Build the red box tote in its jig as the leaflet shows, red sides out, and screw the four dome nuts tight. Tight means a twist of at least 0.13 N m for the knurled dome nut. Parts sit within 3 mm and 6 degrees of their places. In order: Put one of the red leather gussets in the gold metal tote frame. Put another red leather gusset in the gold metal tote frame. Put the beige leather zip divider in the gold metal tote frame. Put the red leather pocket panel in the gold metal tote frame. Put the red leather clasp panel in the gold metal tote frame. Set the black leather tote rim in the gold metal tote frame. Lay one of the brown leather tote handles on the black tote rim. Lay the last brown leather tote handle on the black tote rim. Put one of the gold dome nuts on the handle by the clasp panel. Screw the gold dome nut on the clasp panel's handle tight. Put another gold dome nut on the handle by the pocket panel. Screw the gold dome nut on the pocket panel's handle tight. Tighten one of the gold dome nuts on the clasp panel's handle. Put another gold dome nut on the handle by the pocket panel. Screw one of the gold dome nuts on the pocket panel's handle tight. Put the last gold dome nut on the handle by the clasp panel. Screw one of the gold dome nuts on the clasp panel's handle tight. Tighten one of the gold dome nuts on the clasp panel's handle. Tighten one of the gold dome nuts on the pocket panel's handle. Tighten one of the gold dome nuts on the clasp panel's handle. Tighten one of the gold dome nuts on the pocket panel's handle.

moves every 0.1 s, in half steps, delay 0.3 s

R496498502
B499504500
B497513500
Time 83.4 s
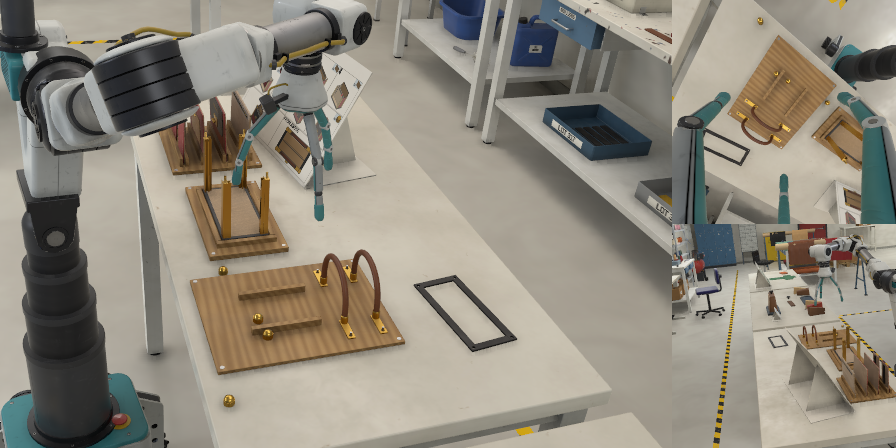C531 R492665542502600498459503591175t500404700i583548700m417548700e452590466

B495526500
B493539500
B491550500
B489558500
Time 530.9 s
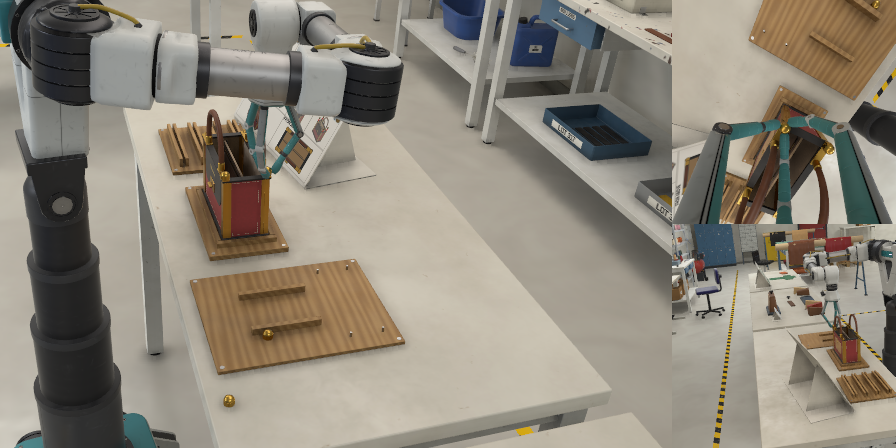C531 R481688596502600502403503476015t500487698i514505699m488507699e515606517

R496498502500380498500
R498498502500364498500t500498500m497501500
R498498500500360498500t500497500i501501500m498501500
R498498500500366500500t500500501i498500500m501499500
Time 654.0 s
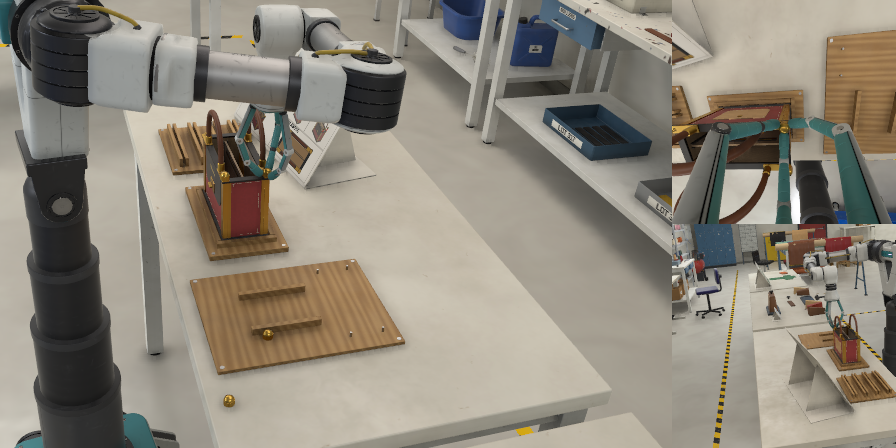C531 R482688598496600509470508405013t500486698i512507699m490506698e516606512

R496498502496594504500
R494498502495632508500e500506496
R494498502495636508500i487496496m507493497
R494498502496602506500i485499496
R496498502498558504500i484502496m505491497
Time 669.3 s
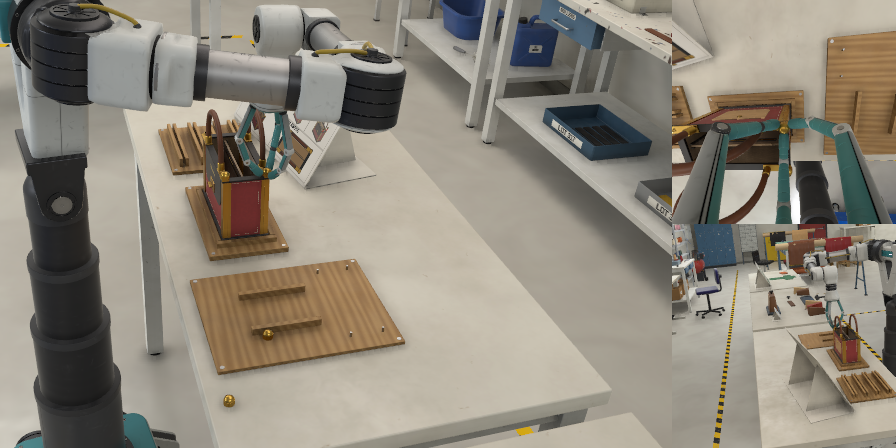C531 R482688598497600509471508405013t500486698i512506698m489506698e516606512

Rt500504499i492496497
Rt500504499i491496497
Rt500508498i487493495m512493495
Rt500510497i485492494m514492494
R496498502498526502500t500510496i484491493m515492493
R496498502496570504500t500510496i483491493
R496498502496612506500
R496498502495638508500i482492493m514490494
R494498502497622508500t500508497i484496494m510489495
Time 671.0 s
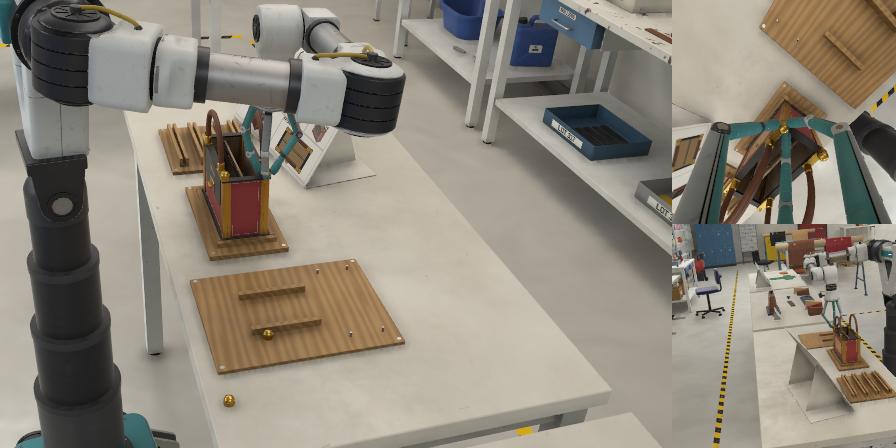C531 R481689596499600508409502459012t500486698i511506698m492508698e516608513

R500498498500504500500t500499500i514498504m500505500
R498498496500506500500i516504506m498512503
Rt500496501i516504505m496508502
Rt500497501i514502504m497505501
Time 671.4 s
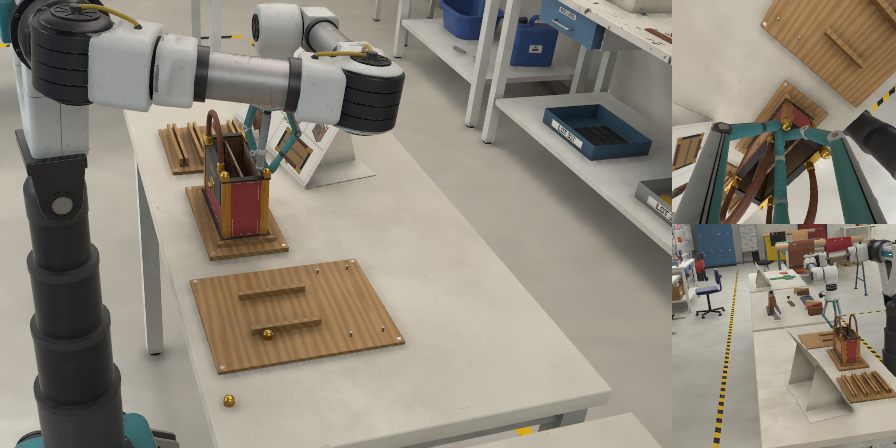C531 R481688597499600508409502459006t500489697i494507693m493497696e516608513

Rt500497500i512501502m498504499
Rt500497500i508498501m498503500
Rt500499500i505497500
Rt500499501i504499501m496501501
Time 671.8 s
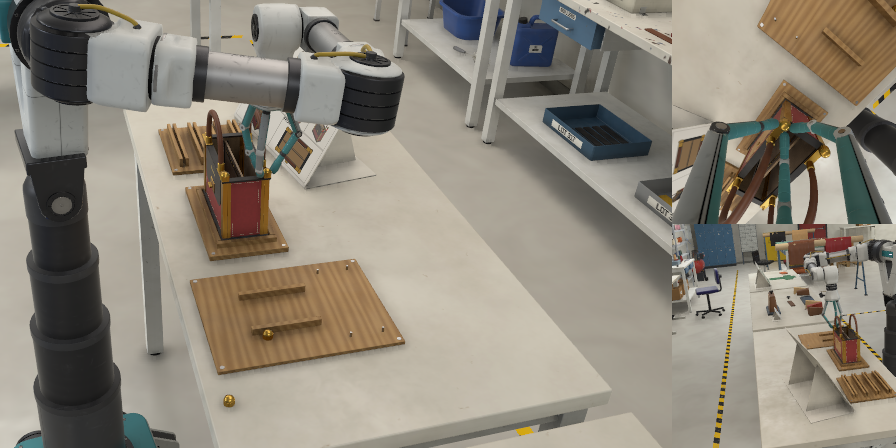C531 R480688596499600508408502462017t500484698i509512698m490508698e516608512

Rt500499501i503500501m495501501
Rt500498501
Rt500497501i502501501m496500501
hold
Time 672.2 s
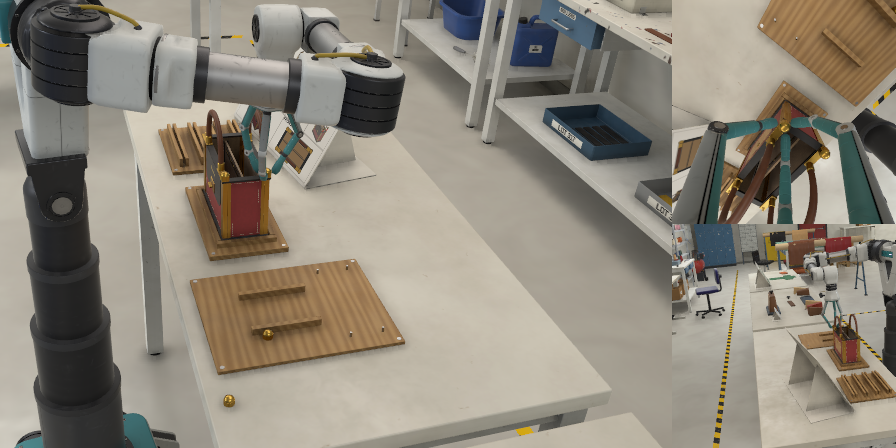C531 R481688596499600508408502461023t500482699i516510699m487510698e516608512

R498496500
R498494500
R498490500
R498484498
R498480496
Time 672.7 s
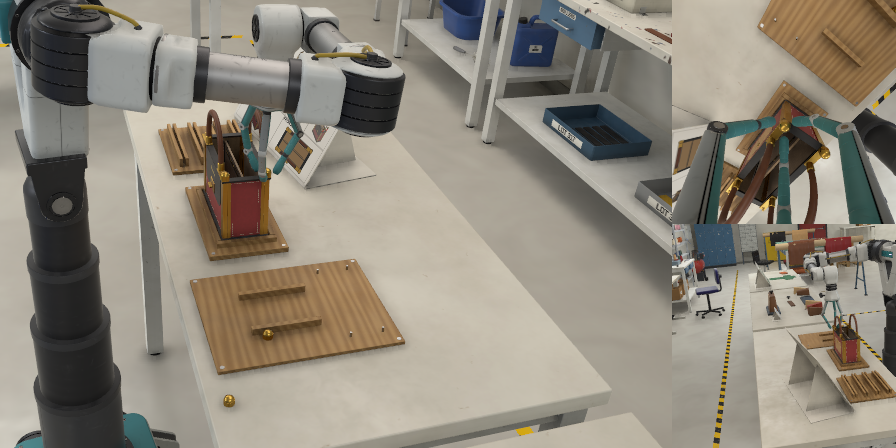C531 R481688596499600508408502461029t500479700i518511700m482510699e516608512

R499476490
R499474482500496500500
R498474474500486498500
R490476469500474498500
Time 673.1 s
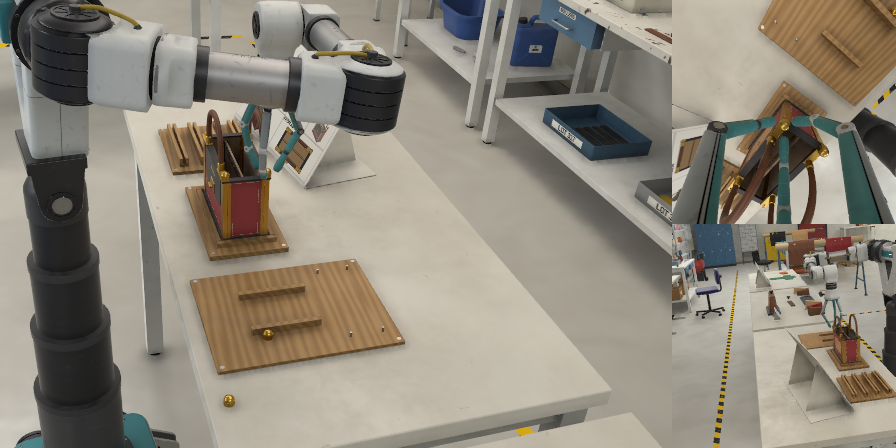C531 R481687596499600508408502461029t500479700i518511700m482510700e516607512

R478482469500464496500
R466488474500458496500
R459494481502456496500
R457498483502456496500
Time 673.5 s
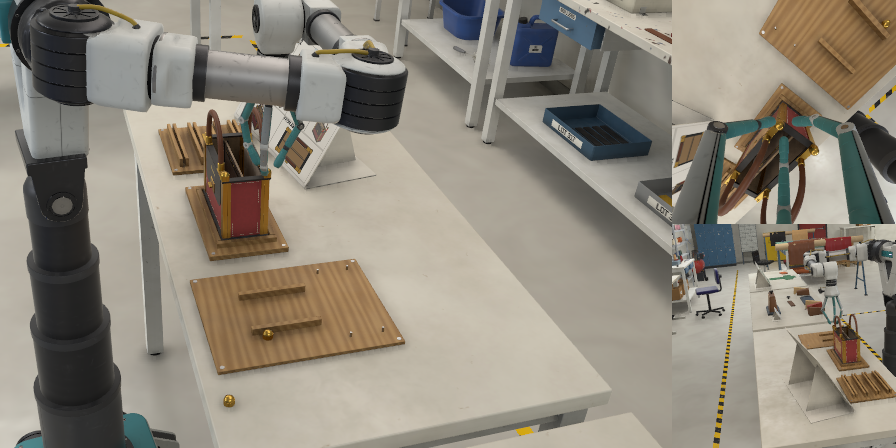C531 R481683592499600508410503456029t500479700i518511700m482510700e516605508

R455498485502454496500
R455498483500454496500
R453498485500454496500
R453500489500454496500
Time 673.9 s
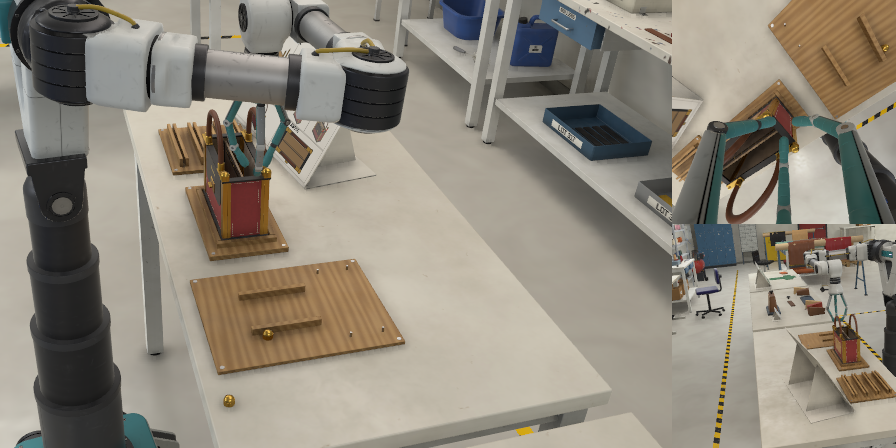C531 R476681589499600509423505436029t500479700i518511700m482510700e516604507

R454500495502454496500
R456502505502456496500
R463506517502456496500
R472512524502460496500
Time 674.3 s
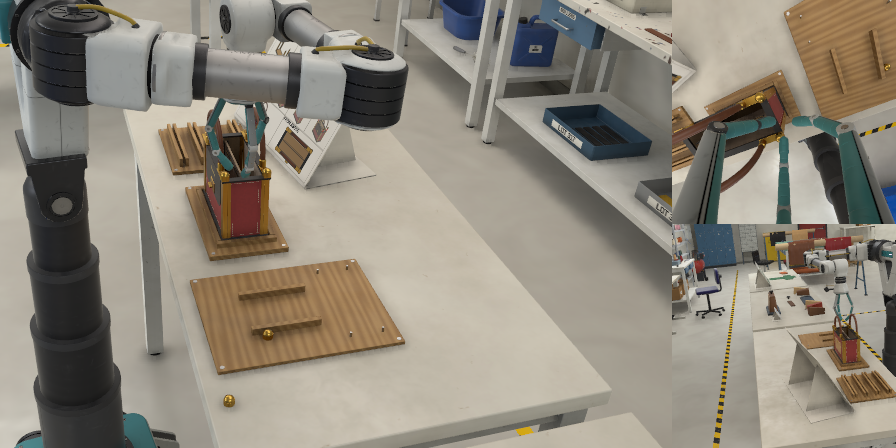C531 R470681587499600509442507419029t500479700i518511700m482510700e516603509

R482520523500466496500
R489524517500476496500
R493524509
R494522502
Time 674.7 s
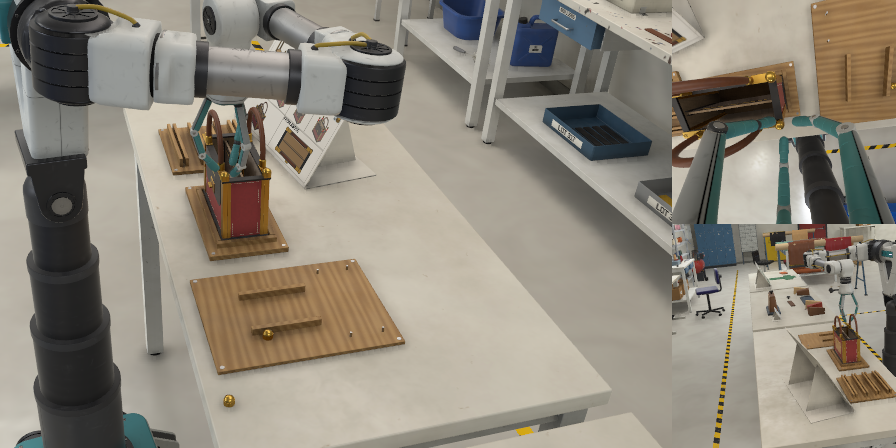C531 R464682589499600510464509407029t500479700i518511700m482510700e516604515

R496516500
R496510500
hold
hold
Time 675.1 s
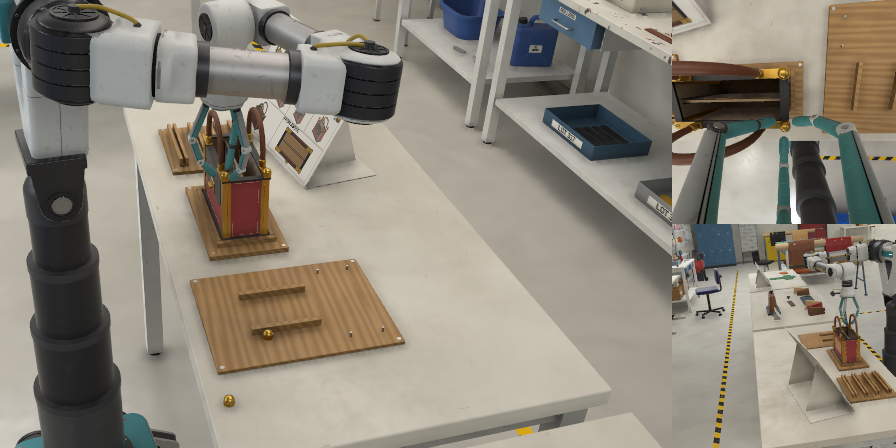C531 R463686592500600510474509404029t500479700i518511700m482510700e515606518

hold
R496500502t500503500i497498500m502499500
Rt500503499i496498499m503498499e502496496
R496500502500502500500t500508498i491495497m509495497
Rt500505500i496498500m503498500
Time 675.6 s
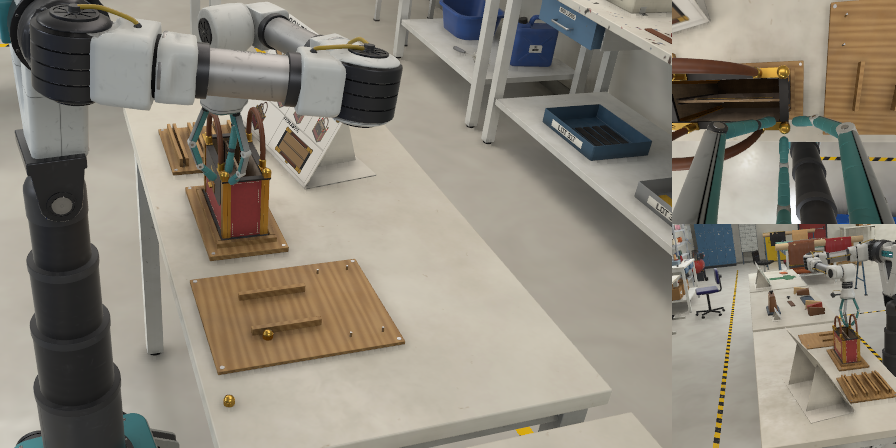C531 R463688591500600510474509404029t500479700i518511700m482510700e515607518

Ri501501501m502499501
R496498500500502500500t500498501i501500501m497502502
R496500500t500502499i495497498m503498499
R496500500500502500500t500508497i488493496m511494496
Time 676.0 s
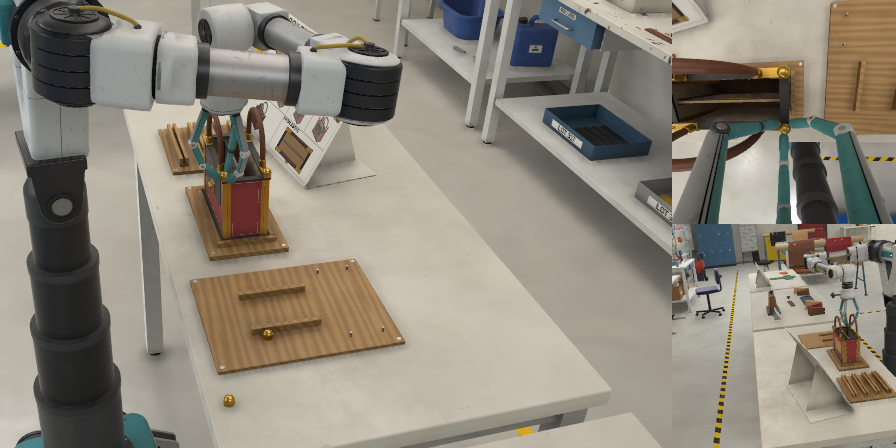C531 R463688592500600510474509404016t500486698i513508699m488507698e515606518

R498500500500502500500t500511497i485492495m514492495
Rt500507498i488493496m509495497
R496498502500502500500t500505499i491495497m507497498
hold
